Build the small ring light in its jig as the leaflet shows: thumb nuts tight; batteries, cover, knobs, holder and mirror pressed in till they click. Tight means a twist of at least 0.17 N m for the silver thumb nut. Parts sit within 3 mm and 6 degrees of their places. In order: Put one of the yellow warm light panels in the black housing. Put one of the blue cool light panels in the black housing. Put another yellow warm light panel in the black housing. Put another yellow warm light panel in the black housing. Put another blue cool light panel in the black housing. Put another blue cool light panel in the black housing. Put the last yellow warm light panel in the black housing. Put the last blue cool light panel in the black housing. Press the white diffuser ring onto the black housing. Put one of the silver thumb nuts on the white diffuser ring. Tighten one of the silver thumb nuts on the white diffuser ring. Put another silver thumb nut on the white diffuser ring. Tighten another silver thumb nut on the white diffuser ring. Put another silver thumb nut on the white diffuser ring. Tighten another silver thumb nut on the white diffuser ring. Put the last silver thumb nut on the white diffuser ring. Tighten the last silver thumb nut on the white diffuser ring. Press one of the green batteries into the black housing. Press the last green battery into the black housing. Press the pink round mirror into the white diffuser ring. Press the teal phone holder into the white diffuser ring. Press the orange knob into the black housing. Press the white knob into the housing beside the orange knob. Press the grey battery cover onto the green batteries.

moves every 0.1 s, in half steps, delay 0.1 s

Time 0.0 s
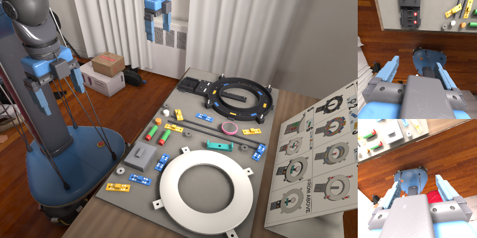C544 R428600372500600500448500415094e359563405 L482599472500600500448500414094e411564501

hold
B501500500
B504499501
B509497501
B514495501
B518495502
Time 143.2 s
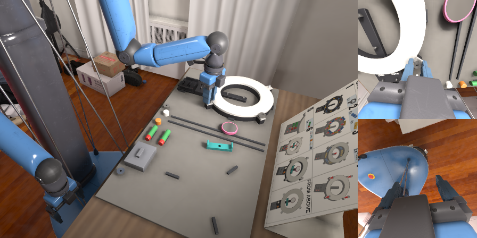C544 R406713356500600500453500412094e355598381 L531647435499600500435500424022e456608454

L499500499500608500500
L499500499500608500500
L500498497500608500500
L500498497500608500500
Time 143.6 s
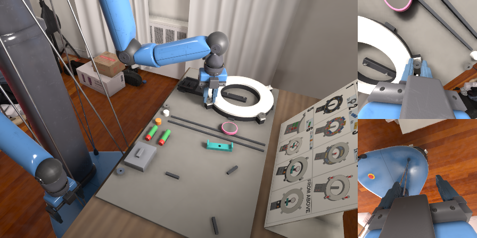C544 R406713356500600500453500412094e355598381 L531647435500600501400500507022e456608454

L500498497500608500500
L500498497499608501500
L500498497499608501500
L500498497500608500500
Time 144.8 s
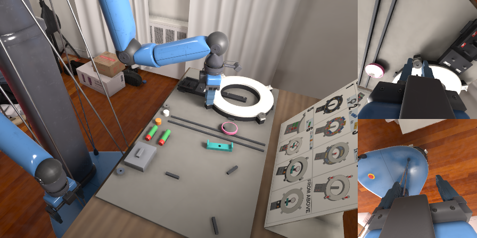C544 R406713356500600500453500412094e355598381 L531647434500600500501500600027e456608454

L500500500500414500500
L499500499500396500500
L499500499500392500500
L500500500500392500500
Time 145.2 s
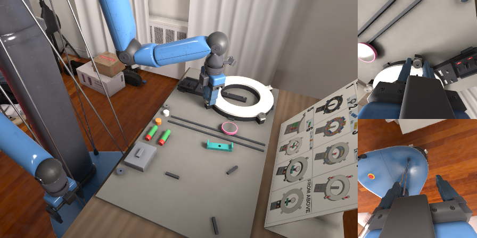C544 R406713356500600500453500412094e355598381 L531647435500600500449500586032e456608454

L500500500500394500500
L500500500500392500500
L499500499500392500500
L500500500500392500500
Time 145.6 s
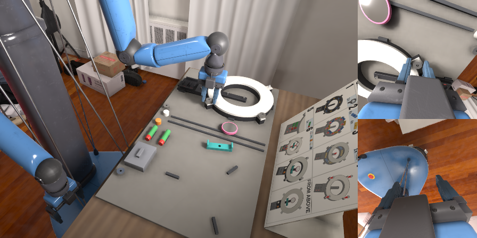C544 R406713356500600500453500412094e355598381 L531647435500600500402500521032e456608454

L500498500500392500500
L499498501500394500500
L500500500500394500500
L500500500500392500500
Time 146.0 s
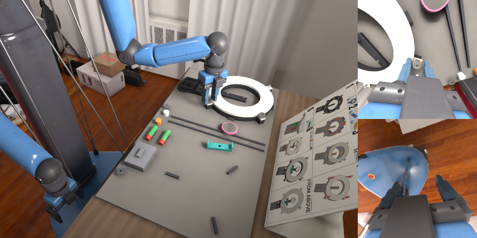C544 R406713356500600500453500412094e355598381 L531647435500600500418500443032e456608454

L500498500500392500500
L500498500500392500500
L500500500500392500500
L500500500500392500500
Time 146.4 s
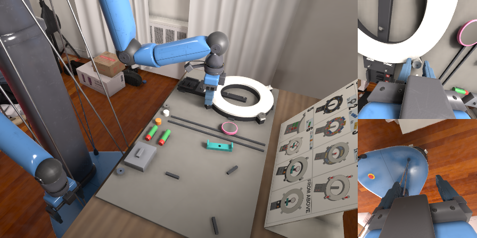C544 R406713356500600500453500412094e355598381 L531647435500600500486500401032e456608454

L500500500500392500500
L500498500500392500500
L500498500500394500500
L500498500500394500500
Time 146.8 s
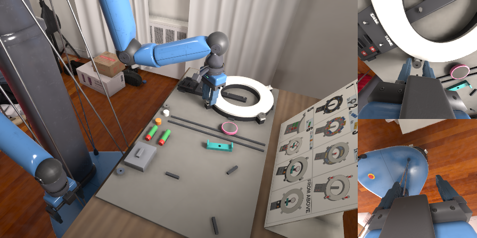C544 R406713356500600500453500412094e355598381 L531647435500600500563500423032e456608454

L500500500500392500500
L500500500500392500500
L500500500500392500500
L499500501500392500500
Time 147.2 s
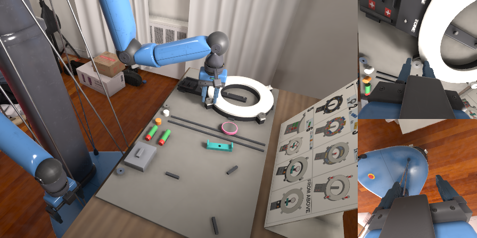C544 R406713356500600500453500412094e355598381 L531647435499600500599500483032e456608454

L499500501501392499467
L500498500501392499500
L501498499500400500500
L500500500500438500500
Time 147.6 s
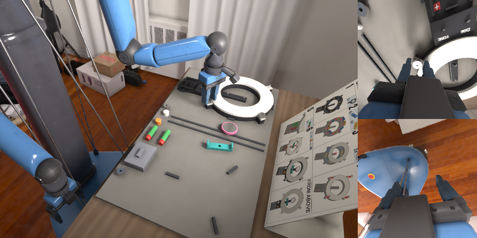C544 R406713356500600500453500412094e355598381 L531647435500600500572500569032e456608454

hold
hold
hold
hold
L500500500500500500500
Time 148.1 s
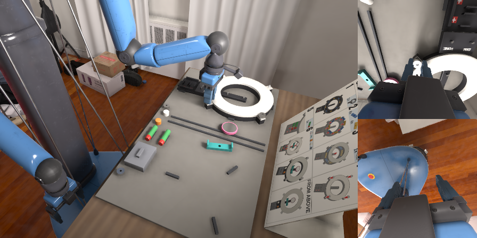C544 R406713356500600500453500412094e355598381 L531647435500600500551500586023e456608454

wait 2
L500500500500546500500
L500500500500594500500
L500500500500608500500
L499500501500608500500
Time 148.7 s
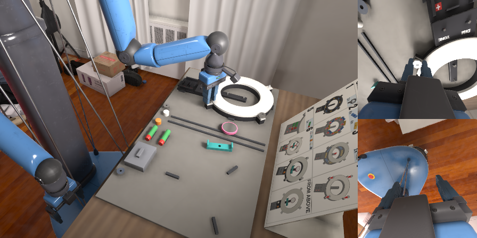C544 R406713356500600500453500412094e355598381 L531647435500600500583500555023e456608454

L499500501500610500500
L500500500500610500500
L500500500500610500500
L501498501500608500500
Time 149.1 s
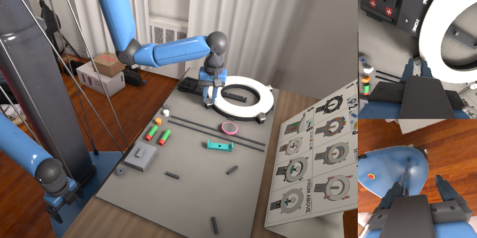C544 R406713356500600500453500412094e355598381 L531647435500600500597500475023e456608454

L501500501500608500500
L501500501500610500500
L501500499500610500500
L501500499500610500500
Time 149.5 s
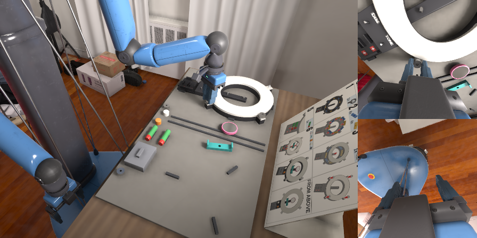C544 R406713356500600500453500412094e355598381 L531647435500600500546500411023e456608454

L501500499500610500500
L501500499500608500500
L501500499500608500500
L501500499500610500500
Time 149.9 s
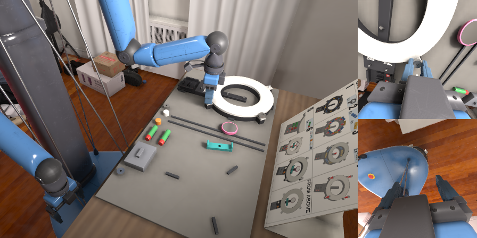C544 R406713356500600500453500412094e355598381 L531647435500600500466500406023e456608454

L501500499500610500500
L501500499500610500500
L500500497500612500500
L500500497500612500500
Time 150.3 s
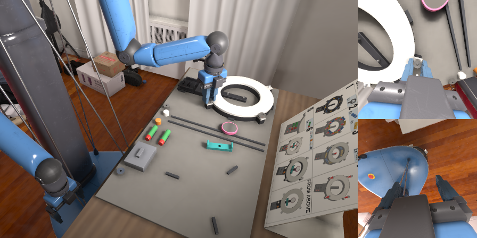C544 R406713356500600500453500412094e355598381 L531647435500600500408500461023e456608454

L500500500500612500500
L500500500500604500500
L501500501500564500500
L501500501500524500500
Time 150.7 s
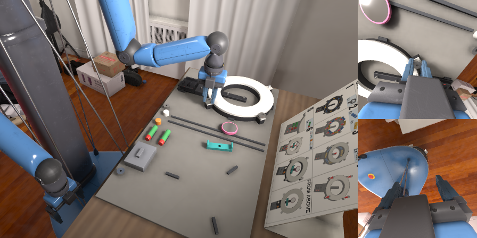C544 R406713356500600500453500412094e355598381 L531647435500600500407500536022e456608454

hold
hold
L501500499500550500500
L500500500500596500500
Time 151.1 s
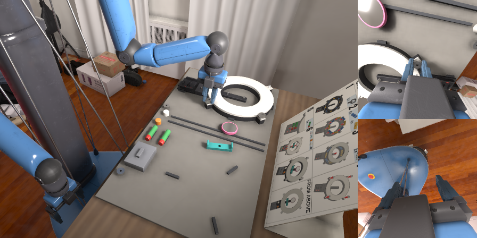C544 R406713356500600500453500412094e355598381 L531647435500600500410500544022e456608454

L500500500500610500500
L500500500500604500500
L500500500500566500500
hold
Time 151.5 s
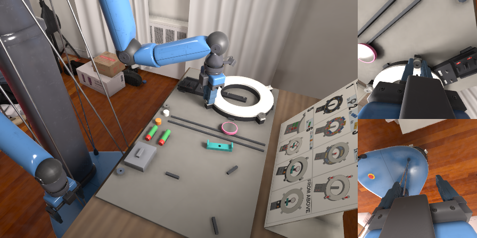C544 R406713356500600500453500412094e355598381 L531647435500600500464500593022e456608454

hold
L501500499500504500500
L501500499500504500515
L501500499500504500511
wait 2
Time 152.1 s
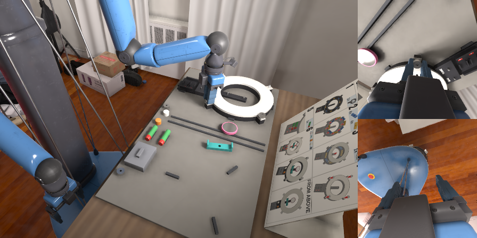C544 R406713356500600500453500412094e355598381 L531647435500600500468500595022e456608454

hold
hold
hold
L499498501
hold
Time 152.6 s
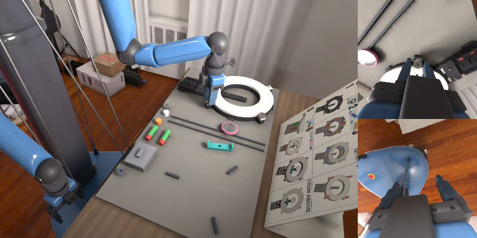C544 R406713356500600500453500412094e355598381 L531647435500600500469500595033e456608454

hold
hold
L500490500
L499478499499498499500
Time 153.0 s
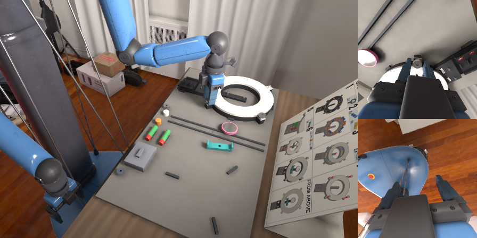C544 R406713356500600500453500412094e355598381 L531647435500600500469500595033e456608454

L492466491497484494500
L479462478496468490504
L460472456494444491500
L442486437493422496500
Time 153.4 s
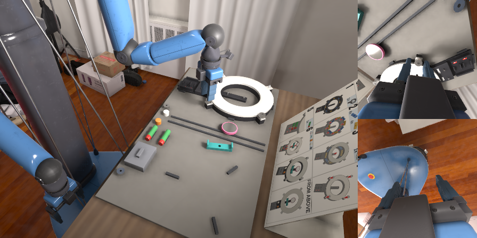C544 R406713356500600500453500412094e355598381 L528639431505600499453504588033e454608454

L435494430493414501497
L433496428491414506500
L435498430491414506500
L433500431491414506500
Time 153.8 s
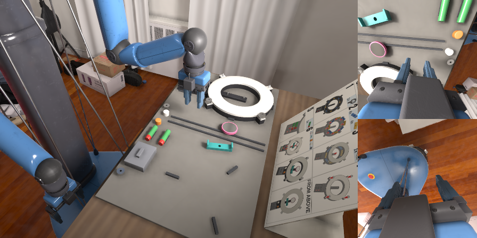C544 R406713356500600500453500412094e355598381 L514638416506600497409507541034e447608456

L432500430491414506500
L433500428493414507500
L435502427493414507500
L435504427493414507500
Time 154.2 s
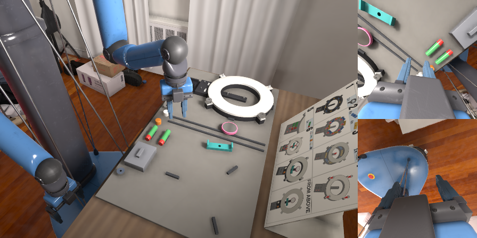C544 R406713356500600500453500412094e355598381 L499638400505600496403504477034e444608457

L433504428494414508500
L436502428494414508500
L437502427494414508500
L437500424496412510500
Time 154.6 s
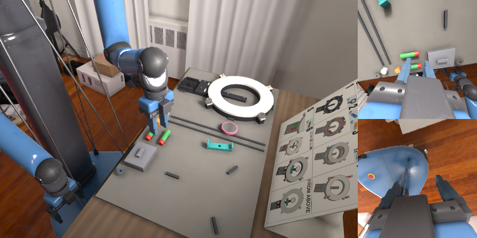C544 R406713356500600500453500412094e355598381 L485638384504600495437498422034e446608454

L436498423497410508500
L433500423498410507500
L432502424500410508500
L435516430504410507500
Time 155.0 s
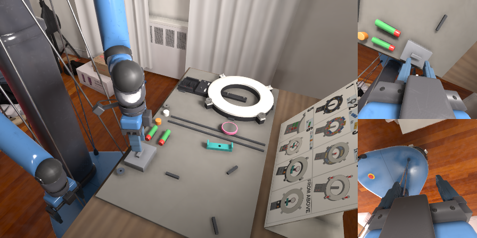C544 R406713356500600500453500412094e355598381 L470639368502600496501496400034e448607444

L442532437507414507500
L462542458504432504500
L485542481501454501500
L496528496500476500500
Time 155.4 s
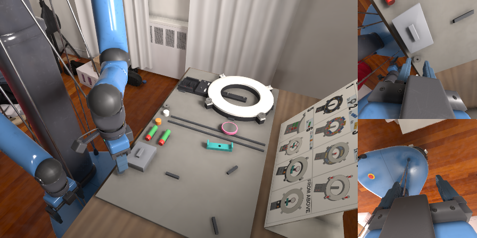C544 R406713356500600500453500412094e355598381 L460646357500600500555500416034e448605434

L499510499499492501500
hold
L500500500500500500500
hold
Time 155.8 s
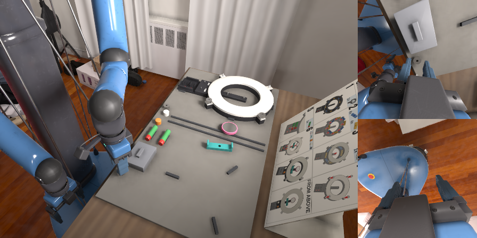C544 R406713356500600500453500412094e355598381 L460648356500600500561500420034e447605434

L499510499500492500500
L499522499500484500500
L499526499500486500500
L499524499500492500500
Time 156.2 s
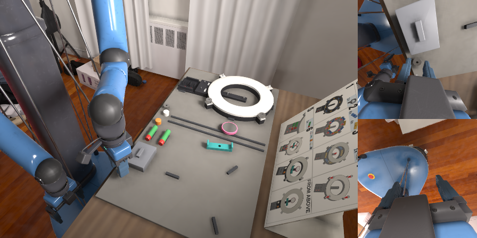C544 R406713356500600500453500412094e355598381 L459651356500600500566500425034e447605434

L500516500
hold
hold
L500500500500500500466
hold
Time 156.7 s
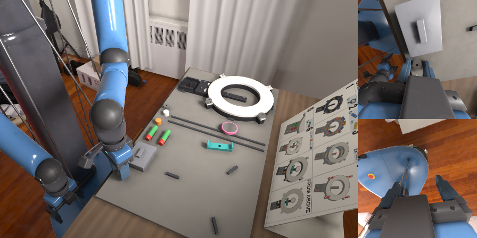C544 R406713356500600500453500412094e355598381 L459654356500600500568500427034e447605434

hold
hold
hold
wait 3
L500492500
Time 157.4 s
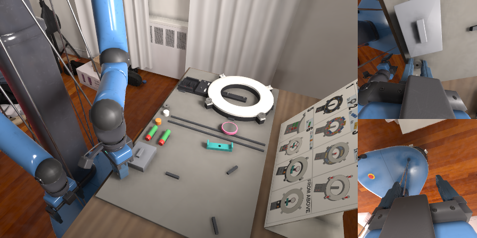C544 R406713356500600500453500412094e355598381 L459654356500600500568500427023e447605434

L500480500
L500464500
L501452501500498500500
L504442507497494500500
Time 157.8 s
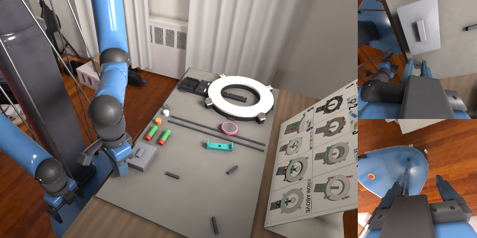C544 R406713356500600500453500412094e355598381 L459650356500600500568500427023e447605434

L510440516496492499500
L528452537490492498500
L546466559487490498500
L557482576492488497500
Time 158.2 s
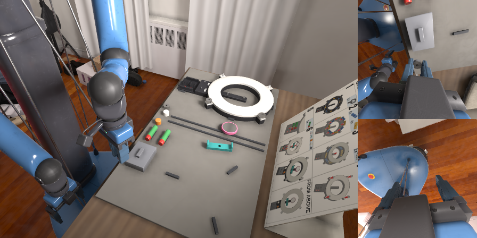C544 R406713356500600500453500412094e355598381 L462638360501600495572496430023e448606437

L561496586496486496500
L560502587499486496500
L561504586500488497500
L562504584500488497500
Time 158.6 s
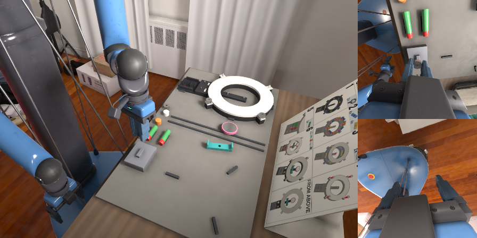C544 R406713356500600500453500412094e355598381 L475635378503599490578491438023e446608452

L564504586501486496500
L564500586504486496500
L564498586503488497500
L562500584503488497500
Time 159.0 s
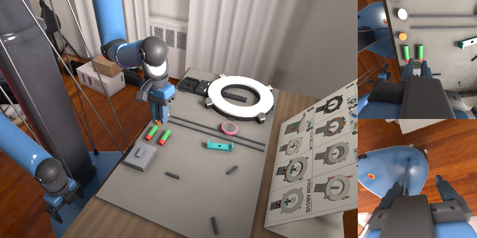C544 R406713356500600500453500412094e355598381 L489636397506599491584490446023e441608461

L561502586504486496500
L562500587504486496500
L564500586506486497500
L565502587506486497500
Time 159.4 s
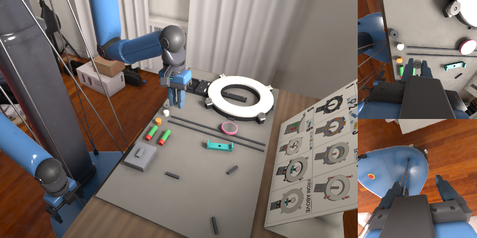C544 R406713356500600500453500412094e355598381 L502635416508599493588489454023e437608462

L565504587504488499500
L565504587504488499500
L567502589504486499500
L567500591504486499500
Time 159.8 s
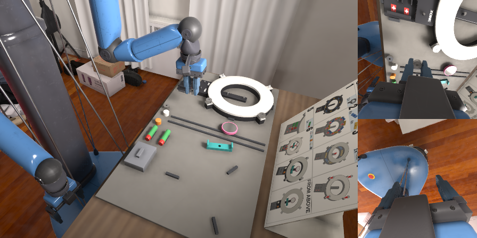C544 R406713356500600500453500412094e355598381 L514636432509599495592490462023e440608459

L565500590504486499500
L565500587504486499500
L565498587504488501500
L567500586503488503500
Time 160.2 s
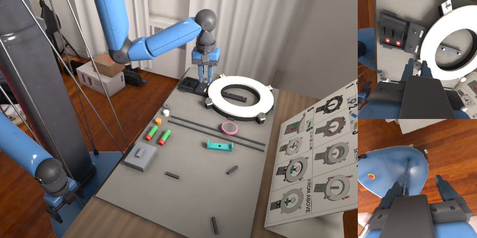C544 R406713356500600500453500412094e355598381 L530636454510599499596490473023e450608457

L567502583501486504500
L565502582503488506500
L561502577501490507500
L546506559500490508500
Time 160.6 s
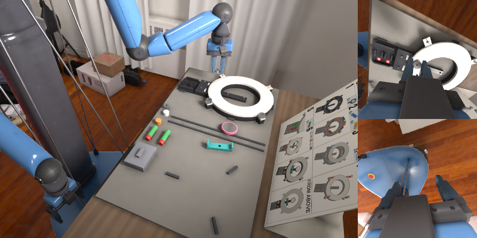C544 R406713356500600500453500412094e355598381 L544636472506600500598494482023e466606461

L529510536498494510500
L513506516
hold
L500500500
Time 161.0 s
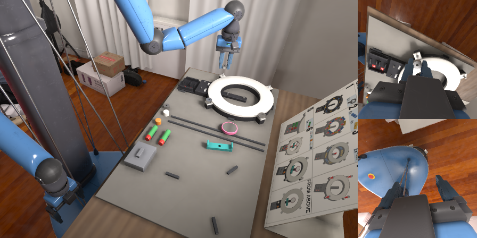C544 R406713356500600500453500412094e355598381 L551638481500600499599500487023e476602465

hold
L500502500
L503518500497500500500
L503534500494500500500
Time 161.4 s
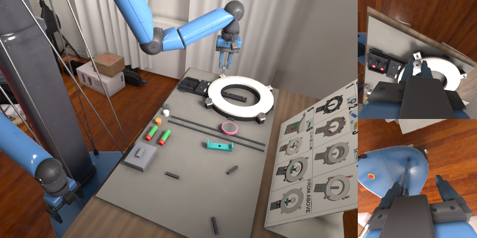C544 R406713356500600500453500412094e355598381 L551638481500600500599500486023e476602465

L500528500
L500516500
L500510500
L500510500
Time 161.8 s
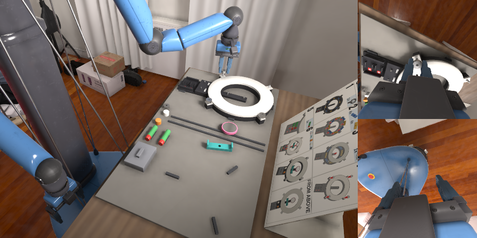C544 R406713356500600500453500412094e355598381 L551644481500600497599499486023e475603465

L499510501
L500510503
L500512503
hold
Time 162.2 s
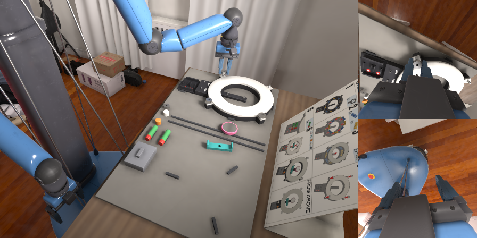C544 R406713356500600500453500412094e355598381 L551645481501600497599499486023e475603465

hold
L499504501
L500498500
L499494501504500501500
L499494501506500500500
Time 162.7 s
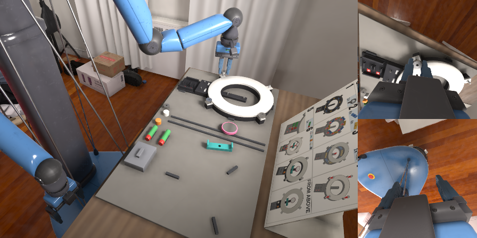C544 R406713356500600500453500412094e355598381 L551645481500600497599499486023e475603465

L497500500
L497508500
L499512501501500501500
L499510501
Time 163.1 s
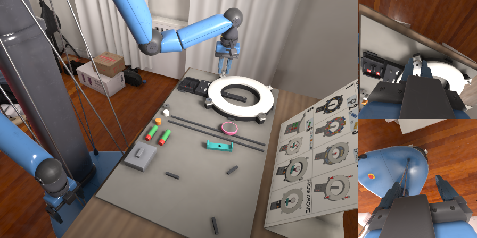C544 R406713356500600500453500412094e355598381 L551645482500600500599500486023e475603465

L500506500
hold
hold
hold
